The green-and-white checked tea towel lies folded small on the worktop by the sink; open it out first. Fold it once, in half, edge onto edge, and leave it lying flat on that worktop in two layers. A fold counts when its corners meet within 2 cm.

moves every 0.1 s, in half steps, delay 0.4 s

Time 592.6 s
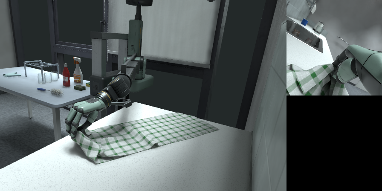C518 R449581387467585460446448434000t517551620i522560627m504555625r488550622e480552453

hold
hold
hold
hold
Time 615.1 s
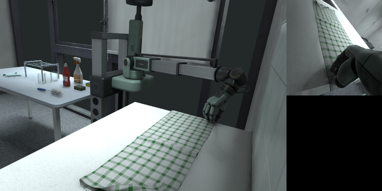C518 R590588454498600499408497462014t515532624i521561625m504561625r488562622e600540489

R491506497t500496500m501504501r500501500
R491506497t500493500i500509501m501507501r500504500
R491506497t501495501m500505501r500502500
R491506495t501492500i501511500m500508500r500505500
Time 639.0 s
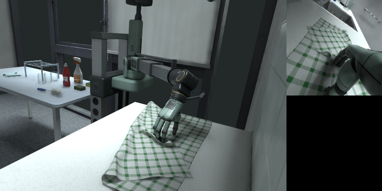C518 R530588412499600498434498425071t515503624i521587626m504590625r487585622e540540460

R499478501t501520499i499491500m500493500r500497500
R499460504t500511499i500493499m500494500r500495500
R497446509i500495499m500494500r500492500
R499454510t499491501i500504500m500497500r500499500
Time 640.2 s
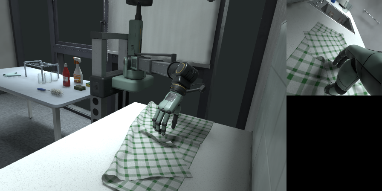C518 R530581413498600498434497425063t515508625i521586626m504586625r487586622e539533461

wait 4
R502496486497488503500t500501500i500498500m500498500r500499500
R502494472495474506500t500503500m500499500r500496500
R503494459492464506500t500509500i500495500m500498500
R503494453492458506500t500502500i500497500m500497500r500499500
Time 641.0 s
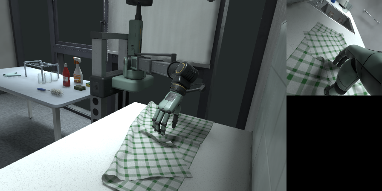C518 R530580413498600498434497425065t515507625i521587625m504587625r487587622e539533461

R503494453490456505500t500503500i500496500m500495500r500497500
R503494453490456505500t500503500i500495500m500495500r500495500
R501498455489458503500m500495500
R500506459489462503500t500504500m500499500
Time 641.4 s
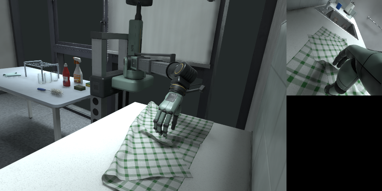C518 R530580408496600495446493416056t515513625i521583625m504584625r487583622e537534460

R500522470493472502500t500499500m500499500
R501536484t500502500i500498500m500499500
R501542493t499500500i501500500
R501538499
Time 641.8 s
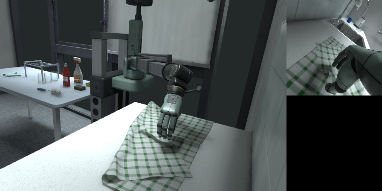C518 R530580400496599489467488406048t515516625i521578625m504579626r487579622e532535457

R500526500i500501500
hold
hold
Rt500502500i500499500m500498500r500498500
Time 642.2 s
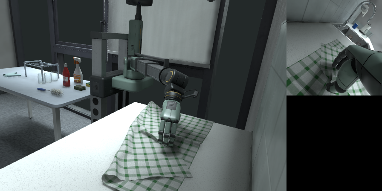C518 R530585398496599487474486405047t515516625i521577625m504578626r487579622e530541456

Rm500499500r500495500
Rt501508499i500496500m500498499r500494500
Rt500501500i500498500m500498500r500499500
Rt500505500i500497500m500498500r500498500
Rt500499500i500499500m500499500r500499500
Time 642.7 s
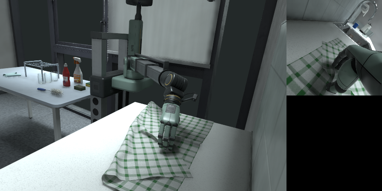C518 R530587398496599487473486405046t515517625i521577625m504577625r487577622e530542456

Ri500500501
R501500501t500506499i500497500m500498500r500496500
Rt500501500i500498500m500499500r500498500
Rt500502500i500496499m500496500
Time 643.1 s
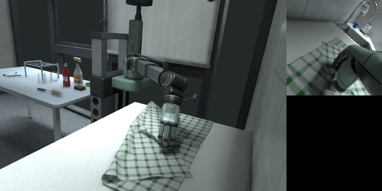C518 R530587398496599487473486405038t515521624i521574625m504575625r487573622e530542456

Rt500501500m500499500r500497500
Rt501508499i500494499m500498500
Rt500500501i500499500m500498500r500500499
Rt500503500i500499500r500499500
Rt499498501i500501501m500499500
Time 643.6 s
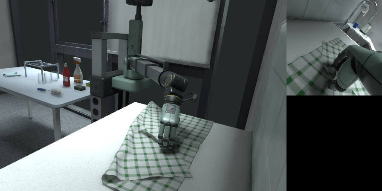C518 R530587398496599487473486405033t515524624i521571625m504572625r487570622e530542456

R500500500t500499500i500499500m500497500r500499500
Rt500504499m500499500r500497500
Rt500499500i500499500r500500499
Rt500501500i500498500m500497500r500499500
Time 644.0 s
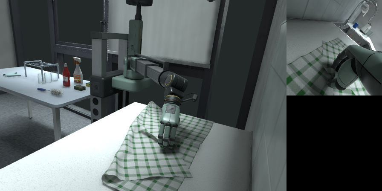C518 R530587398496599487473486405027t515527624i521568625m504570625r487568622e530542456

Ri500500501m500499500r500497500
R501500501t500507499i500497500m500498500
Rt500501500i500498500m500498500r500499500
Rt500502500i500497499r500498500
Rt500507498i500494498m500497499r500497500
Rt500499501i500498500m500498500r500499500
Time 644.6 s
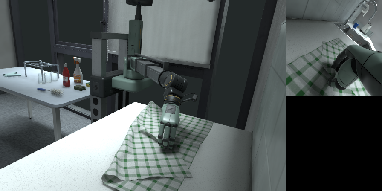C518 R530588398496599487473486405022t515530624i521566626m504567625r487564622e530542456

Rt500498501i500502501m500500501r500498500
Rt500503499i500499500m500499500r500498500
Rt501512496i500493498m500496498r500497500
Rt500498501i500500501m500499500r500502500
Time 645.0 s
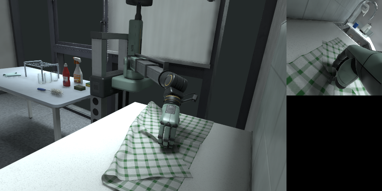C518 R530588398496599487473486405014t515534624i521562625m504564625r487562622e530543457

R500500500t500497502i500502501r500501500
Rt500502500i500499500m500499500r500498500
Rt501513495i500492497m500495498r500495500
R503500500t499498501i500500501m500499500r500499500
Rt499497502i500499501m500498501r500497500
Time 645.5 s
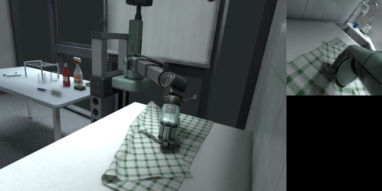C518 R530588398496599487473486405009t516537623i521560625m504562625r487561622e530543457

Rm500498501r500495500
Rt500501501i500495500m500496500
Rt500502501i500496500m500496500r500494500
Rt500503500i500495500m500496500r500494500
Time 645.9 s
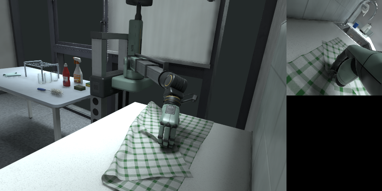C518 R530588398496599487473486405005t515540623i521558625m504560624r487558622e530543456

R500500500t500504500i500495500m500496500r500495500
Rt500505500i500494499m500495500
Rt500506500i500492498m500495500
Rt500504500i500495499m500495500
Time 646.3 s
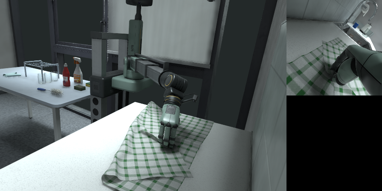C518 R530588398496599487473486405000t515540624i521555626m504556625r487551622e530543456

Rt500505498i499494498m500498499
Rt501512496i498490497m500496498
Rt502519493i498487495m500494497
Rt502523492i498486495m500494497
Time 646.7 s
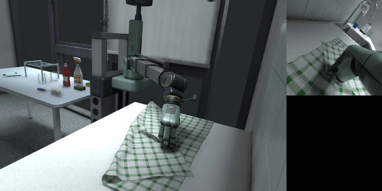C518 R530588398496599487473486405000t515540626i522554627m504552626r487547622e530543456

Rt502522492
R501494501
R500486503
R500472503
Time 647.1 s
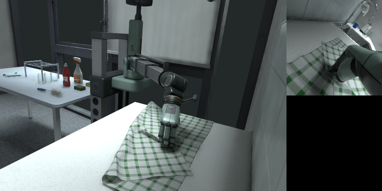C518 R530588398496599487473486405000t514541625i521553627m503551626r487547622e530543456

R500460506
R500446506
R499440507
R500450506
hold
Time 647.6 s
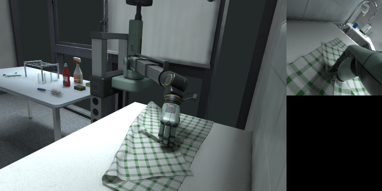C518 R530586398496599487473486405000t514541625i520554627m503551626r487547622e530540457

hold
hold
hold
hold
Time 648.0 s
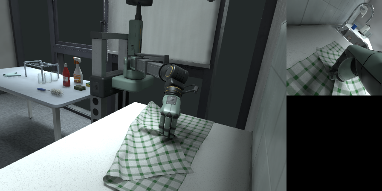C518 R530578399496599487473486405000t514541625i520554627m503551626r487547622e530533457

hold
R483474506
R465448511500502500500
R443424518
R429414521500504500500
R416420526500504500500
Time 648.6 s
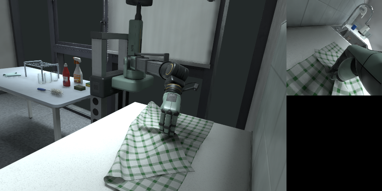C518 R530577399496599487473486405000t514541625i520554627m503551626r487547622e530533458

R405426529500506500500
R395440531500506500500
R389452531501508501500
R384464531503508500500
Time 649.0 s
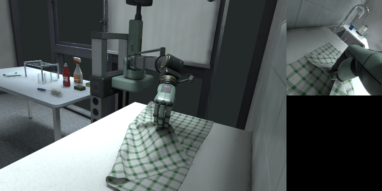C518 R521567401496599487472486405000t514541625i520554627m503551626r487547622e522523460

R382472532504508498500
R381476531504510498500
R378484531506510500500
R381500528506512500500
